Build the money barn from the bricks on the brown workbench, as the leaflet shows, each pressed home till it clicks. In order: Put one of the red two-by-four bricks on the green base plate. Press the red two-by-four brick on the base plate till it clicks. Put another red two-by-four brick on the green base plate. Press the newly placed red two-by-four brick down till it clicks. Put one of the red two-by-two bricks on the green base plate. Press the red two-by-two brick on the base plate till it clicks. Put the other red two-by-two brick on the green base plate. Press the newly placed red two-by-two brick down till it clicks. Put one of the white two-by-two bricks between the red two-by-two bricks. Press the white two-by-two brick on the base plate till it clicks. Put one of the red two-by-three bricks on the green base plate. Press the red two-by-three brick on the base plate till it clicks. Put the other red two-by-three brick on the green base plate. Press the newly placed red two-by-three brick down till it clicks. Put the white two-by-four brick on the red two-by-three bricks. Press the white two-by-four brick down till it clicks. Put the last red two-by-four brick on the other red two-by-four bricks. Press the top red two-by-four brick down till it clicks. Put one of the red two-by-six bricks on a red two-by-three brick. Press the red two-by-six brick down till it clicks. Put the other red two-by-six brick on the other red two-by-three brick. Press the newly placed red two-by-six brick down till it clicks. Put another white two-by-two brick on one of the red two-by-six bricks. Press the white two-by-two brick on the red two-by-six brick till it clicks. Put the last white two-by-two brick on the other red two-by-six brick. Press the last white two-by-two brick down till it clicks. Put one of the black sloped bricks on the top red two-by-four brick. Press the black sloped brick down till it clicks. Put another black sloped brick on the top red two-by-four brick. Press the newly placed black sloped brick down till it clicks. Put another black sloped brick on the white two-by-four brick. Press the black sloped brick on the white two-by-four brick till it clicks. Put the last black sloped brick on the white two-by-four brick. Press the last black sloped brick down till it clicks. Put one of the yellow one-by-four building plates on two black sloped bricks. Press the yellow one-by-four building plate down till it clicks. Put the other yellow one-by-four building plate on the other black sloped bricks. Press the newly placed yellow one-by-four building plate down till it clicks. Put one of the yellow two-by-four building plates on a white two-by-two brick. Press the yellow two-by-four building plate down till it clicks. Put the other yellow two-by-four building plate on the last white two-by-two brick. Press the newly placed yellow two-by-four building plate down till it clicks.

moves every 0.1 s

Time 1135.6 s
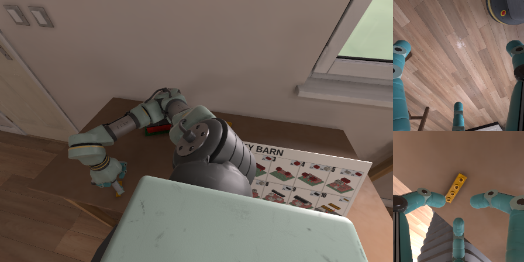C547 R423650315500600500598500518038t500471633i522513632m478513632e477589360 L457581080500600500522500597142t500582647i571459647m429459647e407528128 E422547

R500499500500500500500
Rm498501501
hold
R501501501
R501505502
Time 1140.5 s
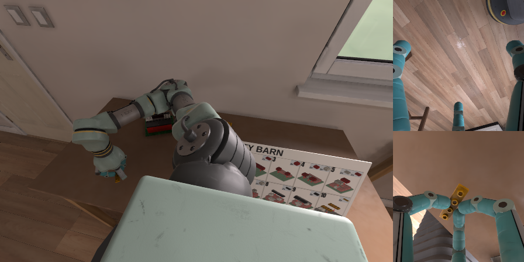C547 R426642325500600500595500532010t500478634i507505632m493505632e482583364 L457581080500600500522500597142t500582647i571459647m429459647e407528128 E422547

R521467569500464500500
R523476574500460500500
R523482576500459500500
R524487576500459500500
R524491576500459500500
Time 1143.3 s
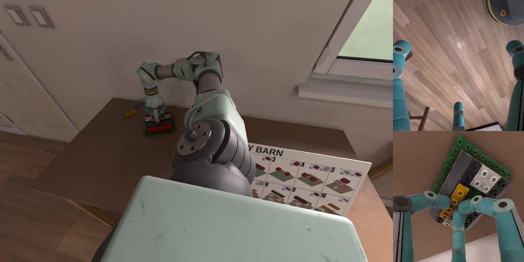C547 R449643402502600496478504598010t500478634i507505632m493505632e508564371 L457581080500600500522500597142t500582647i571459647m429459647e407529128 E422547

R499501500490500497500
R499501499
R500502499496500499500
R501503499
R501504499
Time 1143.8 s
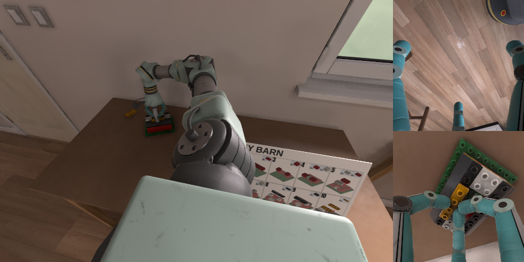C547 R449644401504599488479513597010t500478634i507505632m493505632e504566371 L457581080500600500522500597142t500582647i571459647m429459647e407529127 E422547

hold
hold
hold
R501500499
R501500500
R500500500
hold
hold
R501500499
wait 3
Rt500507496i495496495m506496495
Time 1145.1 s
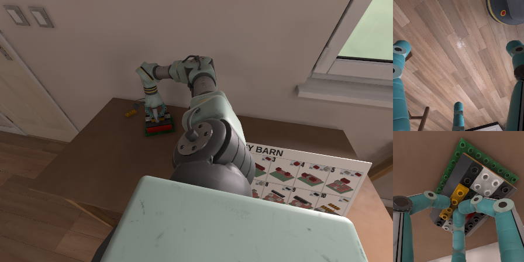C547 R449645402504599488479513597010t500478634i507505632m493505632e503567371 L457581080500600500522500597142t500582647i571459647m429459647e407529128 E422547

R501498499t500503498i503501498m498501498
R501494499t500498500i512506500m488506500
R501489499501500500500t500496501i515508501m485508501
R502482498507500502500t500494501i514507502m486507502
R503478496512500504500t500497499i507504501m493504501
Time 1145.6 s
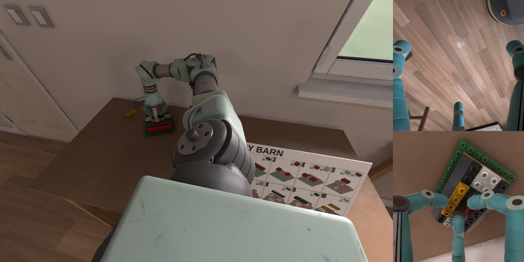C547 R449642401503600491479509597033t500474634i521512633m479512633e505565371 L457581080500600500522500597142t500582647i571459647m429459647e407528127 E422547

R504481493512500504500
R504486492
R503493493
hold
hold
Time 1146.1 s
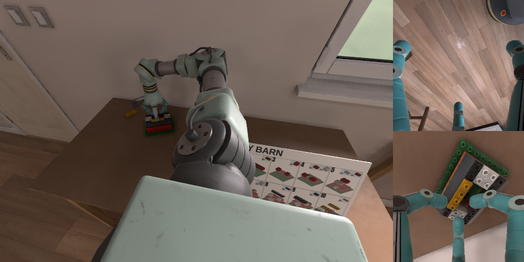C547 R450637399500600500479500598035t500474633i522513633m478513633e512561371 L457581080500600500522500598142t500582647i571459647m429459647e407529128 E422547

hold
hold
hold
hold
Rt500508502i494496502m506496502
Rt500506507
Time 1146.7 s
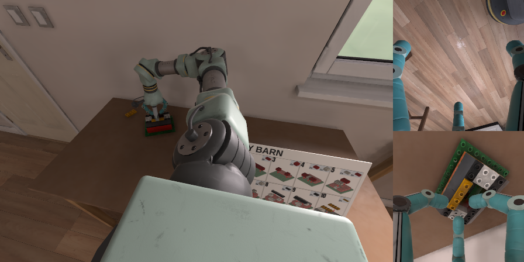C547 R450637399500600500479500598030t500478634i520512634m480512634e512560371 L457581080500600500522500597142t500582647i571459647m429459647e407529128 E422547

Rt500506507i494496502m506496502
Rt500509504i494496502m506496502
Rt500512500i494497501m506496501
Rt500514498i494497501m506497501
Rt500514497i494497501m507497501
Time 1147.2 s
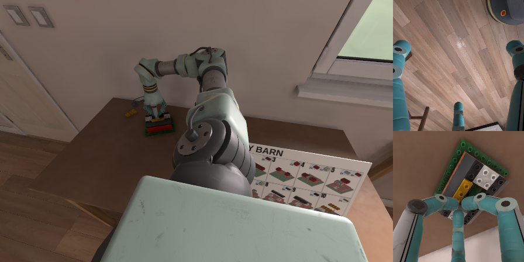C547 R450637399500600500479500598006t500493638i511507637m489506637e512560371 L457581080500600500522500597142t500582647i571459647m429459647e407529128 E422547

Rt500510498i494496501m507497501
Ri494496501m506496501
Rt500504500i494496501m506496501
Rt500503499i494496500m506495500
Rt500504499i494496500m506496500
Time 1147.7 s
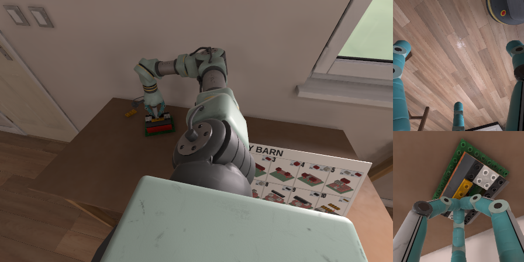C547 R450637399500600500479500598000t500496641i508505641m492505642e512560371 L457581080500600500522500597142t500582647i571459647m429459647e407529128 E422547

Rt500503499i494496500m506496500
Rt500501501i494496500m505497500
R501501499t500500503i496497501m504497501
R502505500t500499503i497499502m502499502
R502510499
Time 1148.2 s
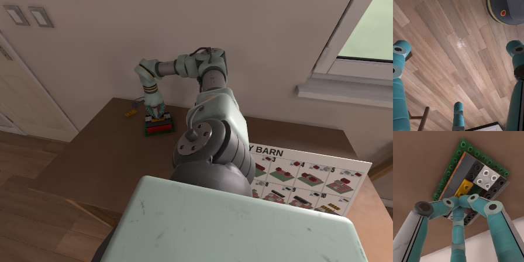C547 R450639399501600500479500598001t500493646i508504646m492504646e512561371 L457581080500600500522500597142t500582647i571459647m429459647e407529128 E422547

R502513500i497499500
R501513499m503499499
R501515499500500500500i495499498m505498498
R501514499i493499497m507498497
Ri491499497m509498497
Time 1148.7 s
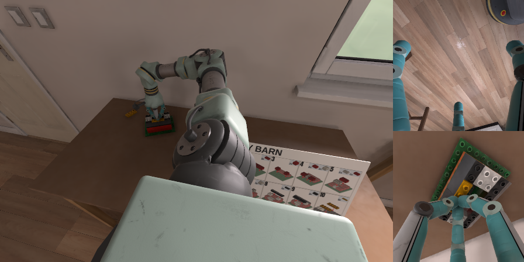C547 R450641401499600501479499598000t500492646i507503645m493503645e511562372 L457581080500600500522500597142t500582647i571459647m429459647e406529129 E422547

R501510499i490500496m511498496
R502504499i489500497m511499497
R502502499i488500497m511500497
R502501499
Ri499500499m501500499
